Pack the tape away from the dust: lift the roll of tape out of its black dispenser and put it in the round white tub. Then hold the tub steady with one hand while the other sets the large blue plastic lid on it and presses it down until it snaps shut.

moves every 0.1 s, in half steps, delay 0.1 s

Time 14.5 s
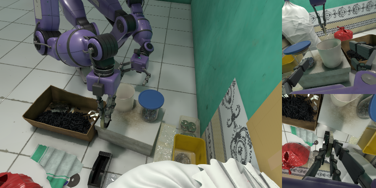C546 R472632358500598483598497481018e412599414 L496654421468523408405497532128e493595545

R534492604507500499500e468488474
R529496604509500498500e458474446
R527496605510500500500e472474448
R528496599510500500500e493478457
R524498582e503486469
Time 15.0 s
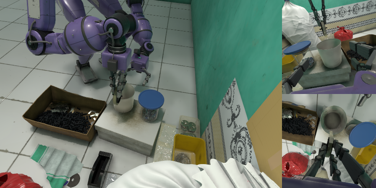C546 R481629386501599487598497481018e407596408 L496654421468523408405497532128e493595545

R517500558507500499500e506494482
R510502534e505498493
Re500498497
hold
hold
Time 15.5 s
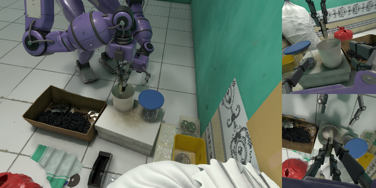C546 R484629399501600492598498481018e408594404 L496654421468523408405497532128e493595545

hold
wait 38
R498522504e488496492
R495544509e479490487
R495550512e477496498
R499546514e483502511
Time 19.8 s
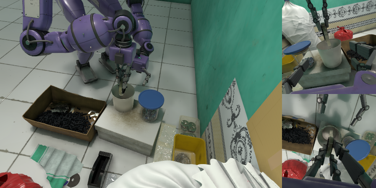C546 R484634400500600491598498481018e406593402 L496654421468523408405497532128e493595545

R501548517e488508517
R501550517e490508519
R500554510e490508516
R500556503e492506512
R500548503e493504511
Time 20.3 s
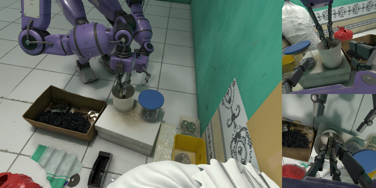C546 R484647404500600492598498481018e403595406 L496654421468523408405497532128e493595545

R500536503
R500528503
R500524503499500498516
R501512502
R500504500
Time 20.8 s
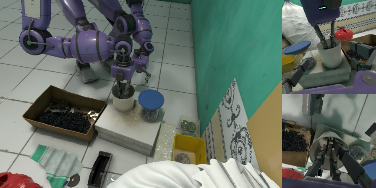C546 R484658405501600491598497481018e402596409 L496654421468523408405497532128e493595545

hold
hold
hold
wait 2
R500474500
R500446500
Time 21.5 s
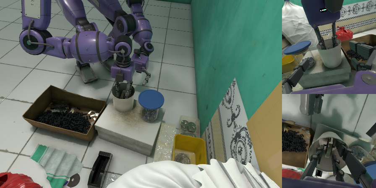C546 R484658405501600491598497481034e402596409 L496654421468523408405497532128e493595545

R500428500e506492482
R505424496501502502540e515492477
R528436487503504500540
R556456477506506501540
R580474465507508499540
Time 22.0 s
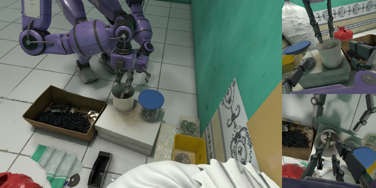C546 R486641404502600492598497480034e406594405 L496654421468523408405497532128e493595545

R592488457507510499540
R594498456506512498540
R589502460506512498540e584484482
R573500468503508497540
R550498476500506497528
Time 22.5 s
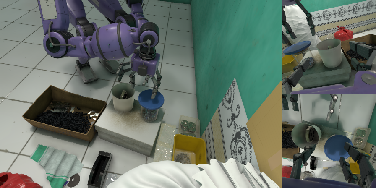C546 R510638393502600499595498470100e430593400 L496654421468523408405497532128e493595545

R525500487500504497500
hold
hold
hold
hold
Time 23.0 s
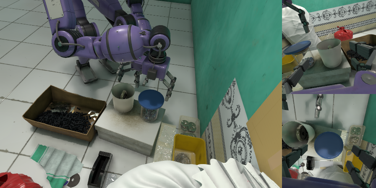C546 R517637390503600500595497468128e437591399 L496654421468523408405497532128e493595545

hold
hold
R499500498
hold
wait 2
Le510500502
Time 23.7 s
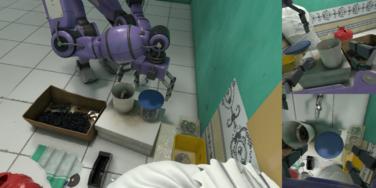C546 R517637390503600499595497468128e436591399 L496654421468523408405497532128e493595545

Le530498509
L500500500499500498500e546496509
Le548494507
R500510497 L499504496e537500498
R499530493 L490516482e513510481
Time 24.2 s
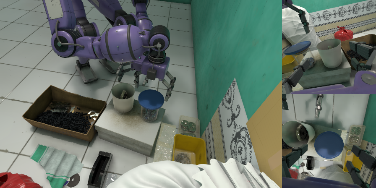C546 R517638390503600499595497468128e436591399 L496654420469522408405498532128e501595547

R500546490 L483526467
R501546494 L478532458
R502542499 L480530457500500500500
R500536503 L484522462
R500528503 L488516466
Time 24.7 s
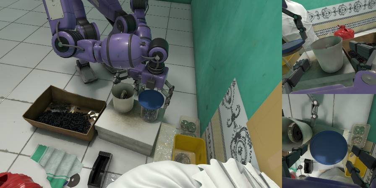C546 R517649389502600500595498468128e436592401 L492661411468522408405498532128e500599537

R500514503 L486514467e509510467
L486514467e514508467
L489512468e510508468
L488510466e509508467
L489510468e510508468
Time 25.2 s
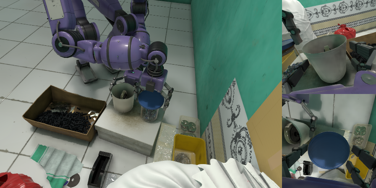C546 R517652389503600499595497468128e435593402 L488665401468522408405498532128e500602527

L491508474e504506473
L497504487e500504487
L497502497e500500497
hold
R500500500500500500472 L500500500500500500470
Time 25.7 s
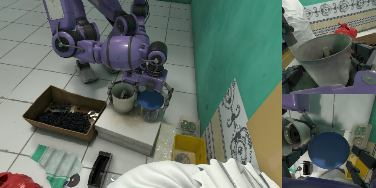C546 R517652389503600499595497468128e435593402 L487666397468522408405498532128e501604522

hold
hold
hold
hold
hold
hold
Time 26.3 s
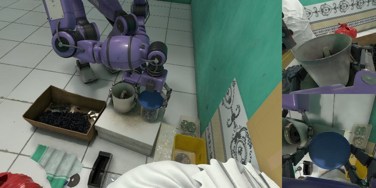C546 R517652389503600499595497468115e435593402 L487666397468522408405498532104e501603522

hold
hold
L500500500500500500493
L500500500500500500504
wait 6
R499478498
R494460499
R472466513e474500493
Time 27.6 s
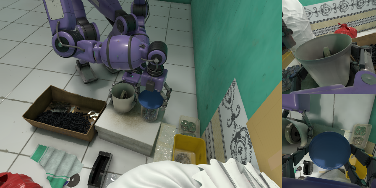C546 R517650389503600499595497468115e435593402 L487666397468522408405498532104e501603522

R445486528501500504500
R427500534
R423506538501500504500
R418508539
R421506540501500504500
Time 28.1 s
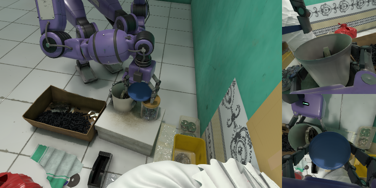C546 R502646396502600499595498468115e421595404 L487666397468522408405498532104e501603522

R434508534501500504500e440504516
R449514527e454500510
R470522517
R488526507
R498518501
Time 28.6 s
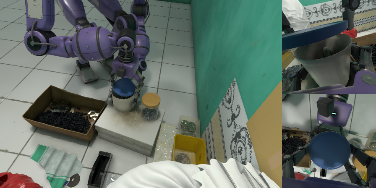C546 R487649404500600499595500468115e406596408 L487666397468522408405498532104e501603522

hold
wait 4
R501500502
hold
hold
hold
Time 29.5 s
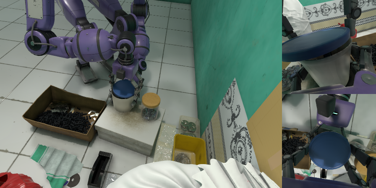C546 R487651404499600499595500468115e406597409 L487666397468522408405498532104e501603522

R493502495502500509500
R486504493504500515500
R491506495
R496508498
R499510498
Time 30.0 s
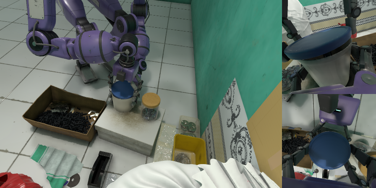C546 R485652403493600501594507468115e408596408 L487666397468522408405498532104e501603522

R500508500
R496504501
R490502503
R490500503
R491502502499500498500
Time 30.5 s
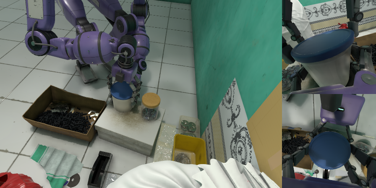C546 R483654403493600501594507468115e407597409 L487666397468522408405498532104e501603522

R493504501499500496500
R494506502498500494500 L503500500
R497508500498500494500
R500510500498500494500
R502508499
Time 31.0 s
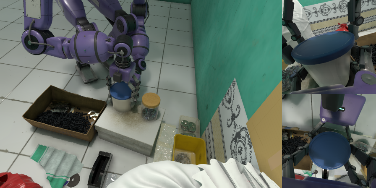C546 R483655403499600499595501468115e403596410 L486666397469522408405498532104e501603522

R503506497
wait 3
R500508497
R499512498
R499516498
R499520498
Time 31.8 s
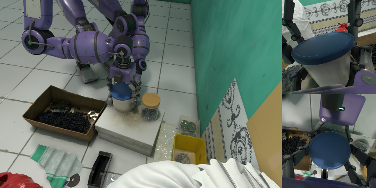C546 R484655403499600499595500468115e403597410 L487666397469522408405498532104e501603522

R499522498
R497524500
hold
hold
R497512500
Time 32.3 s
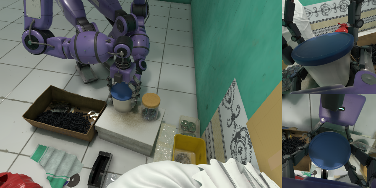C546 R484656403500600499595500468115e403597411 L487666397469522408405498532104e501604522

R496504498
R497496497
R497490497
hold
hold
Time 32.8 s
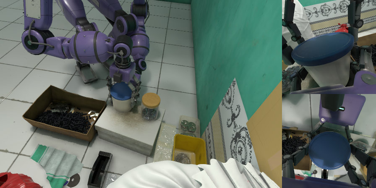C546 R483655403499600499595500468115e403597410 L486665396469522408405498532104e501603522

hold
R500500500
R502504499500500500515 L503506503500500500524
Re499498493
R499500498
hold
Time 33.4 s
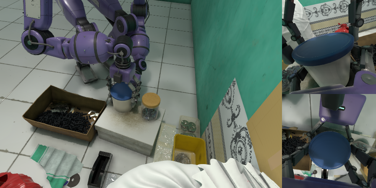C546 R483655403499600499595500468123e403597410 L487666397469522408405498532112e501604522

hold
hold
R500496500 L501500504
R502478499 L507496521
R502460499 L516490538
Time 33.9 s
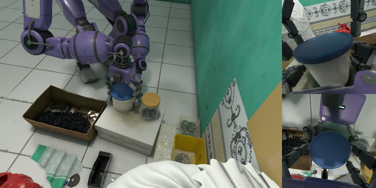C546 R483654403499600499595500468128e403596410 L487666398468522408405498532128e501604522

R498452501 L520488549
R494450505 L518484550500500500500
R482442515 L519478552
R468436524e478484479 L521472553
R459434532e470468452 L518462553
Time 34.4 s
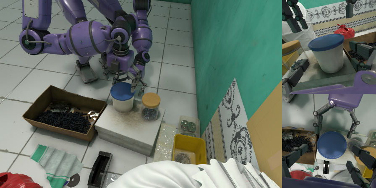C546 R481639405500600499595500467128e402596408 L492661411469523408405498532128e504600535

R458436534e470458439 L517454551
R466446531e481462446 L515456543
R475462520e491470458 L509466529
R488482510e498484476 L504482515
R497494503e501494492 L501494504
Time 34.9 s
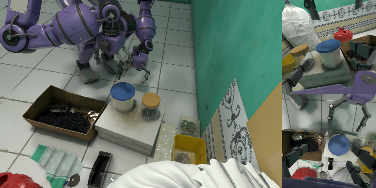C546 R472625412500600498595499468128e395587396 L495651423469523408405498532128e509592550

hold
hold
hold
hold
hold
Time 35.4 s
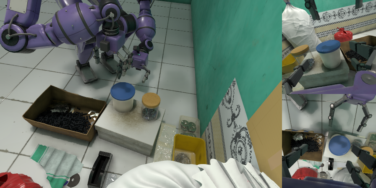C546 R472625412499600499595500468128e396586395 L496650423469522408405498532128e509592551

hold
hold
hold
hold
hold
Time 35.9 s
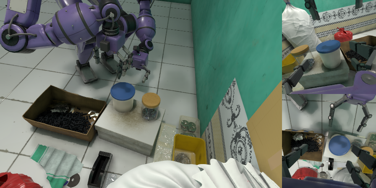C546 R472625412499600499595500468128e396586395 L496650423469522408405498532128e509592551

done
